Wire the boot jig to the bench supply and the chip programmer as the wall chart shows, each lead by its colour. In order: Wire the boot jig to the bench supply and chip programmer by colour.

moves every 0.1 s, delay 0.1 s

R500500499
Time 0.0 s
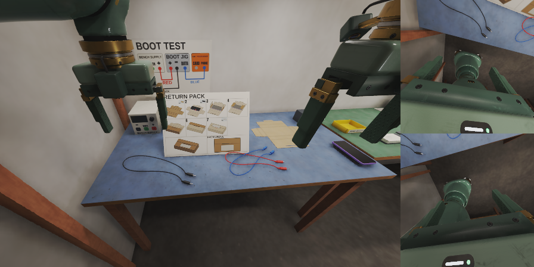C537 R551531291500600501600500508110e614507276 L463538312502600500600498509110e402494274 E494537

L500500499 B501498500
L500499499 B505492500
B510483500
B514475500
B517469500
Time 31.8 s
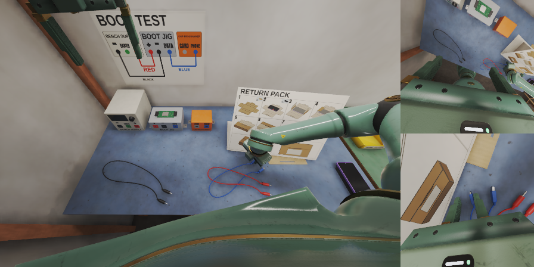C555 R561644317523596513548500412030e609552302 L450533326501600500598499521110e402486272 E487555

hold
hold
hold
R500500500
hold
R499500500
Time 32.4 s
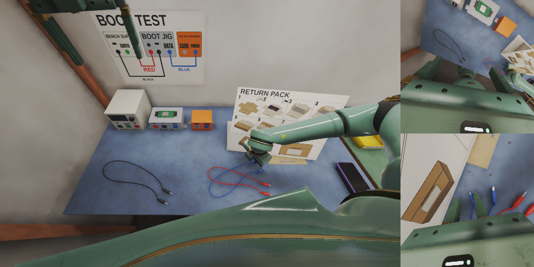C555 R561644317523596513548500412030e609552302 L450533326501600500598499521110e402486272 E487555

R499499501
hold
hold
R500500500
R500500501
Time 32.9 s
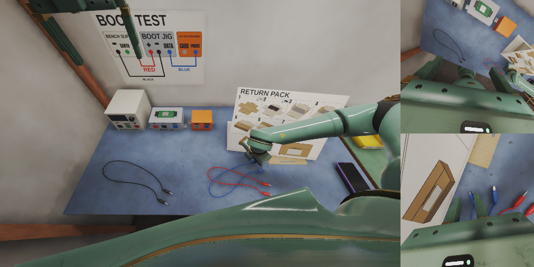C555 R560644317523596513548500412030e609552302 L450533326501600500598499521110e402486272 E487555

hold
R499499501500499500500
hold
hold
R500499500
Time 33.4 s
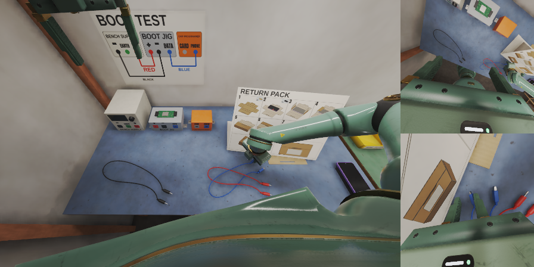C555 R560643318523596513549500413030e608552302 L450533326501600500598499521110e402486272 E487555

hold
R500499501
hold
hold
hold
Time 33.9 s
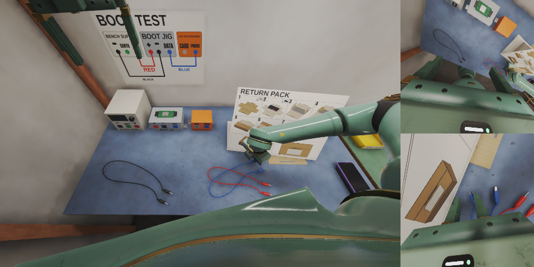C555 R560643318523596513549500413030e608552302 L450533326501600500598499521110e402486272 E487555

R499499501
hold
hold
R500500500
hold
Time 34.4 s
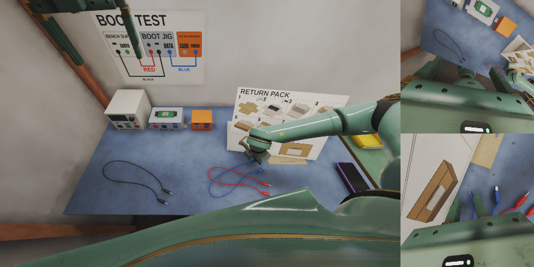C555 R560643319523596513549500413030e608552302 L450533326501600500598499521110e402486272 E487555

hold
hold
R501500499500500501500
R502501499499499502500
R502501499498499503500
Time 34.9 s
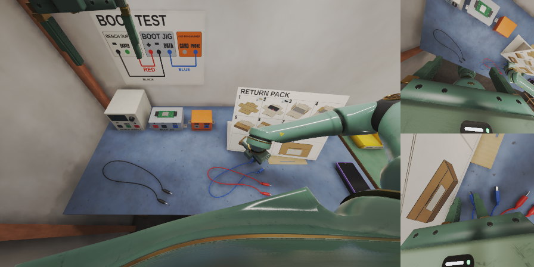C555 R560643319522597513549500413030e609552301 L450533326501600500598499521110e402486272 E487555

R502501499497499505500
R504502498496498506500
R505503498496498507500
R505503498495498507500
R504502498495498507500
